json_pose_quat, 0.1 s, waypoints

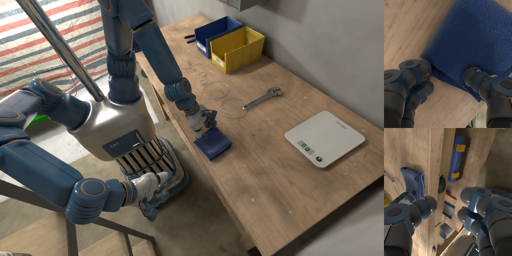R 581 116 104, -8 64 -76, 9 -76 -65, 25, tips 0 -25 116, 15 23 117, -15 23 118. L 427 353 36, 29 26 -92, 66 -75 0, 37, tips 0 30 115, 15 -29 117, -15 -29 117. Camera 825 170 642, -58 18 -80, 47 87 -14
{"right": {"position": [0.581, 0.116, 0.104], "rotation": [0.345, -0.937, -0.056, 0.021], "gripper": 0.025, "thumb": [0.000, -0.025, 0.116], "index": [0.015, 0.023, 0.117], "middle": [-0.015, 0.023, 0.118]}, "left": {"position": [0.427, 0.353, 0.036], "rotation": [0.072, -0.917, -0.346, -0.186], "gripper": 0.037, "thumb": [0.000, 0.030, 0.115], "index": [0.015, -0.029, 0.117], "middle": [-0.015, -0.029, 0.117]}}

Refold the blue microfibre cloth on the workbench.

{"right": {"gripper": 0.026, "index": [0.015, 0.024, 0.118], "middle": [-0.015, 0.024, 0.117]}, "left": {"position": [0.422, 0.346, 0.035], "gripper": 0.029, "thumb": [0.000, 0.026, 0.114], "index": [0.015, -0.024, 0.116], "middle": [-0.015, -0.024, 0.116]}}
